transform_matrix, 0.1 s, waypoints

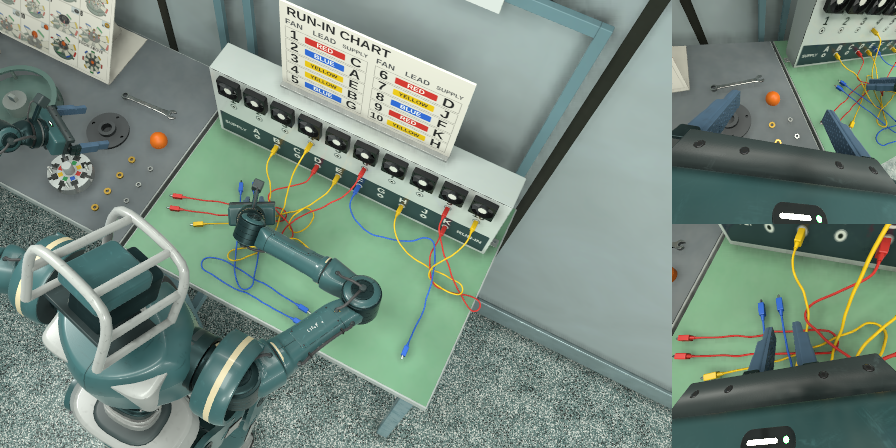R 491 14 69, 61 35 -71, 51 -86 0, 24. L 415 413 211, 75 -39 -53, -46 -89 0, 110. Base. Camera -130 -476 1593, 39 16 -90, 47 -88 4
right matrix: 0.609 0.505 0.611 0.491 0.360 -0.863 0.354 0.014 0.706 0.004 -0.708 0.069; gripper: 0.024
left matrix: 0.474 -0.457 0.753 0.415 -0.242 -0.890 -0.388 0.413 0.847 0.002 -0.532 0.211; gripper: 0.110
base: 0.000 0.000 0.000

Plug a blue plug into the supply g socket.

left matrix: 0.467 -0.457 0.757 0.416 -0.235 -0.890 -0.391 0.413 0.852 0.005 -0.523 0.210
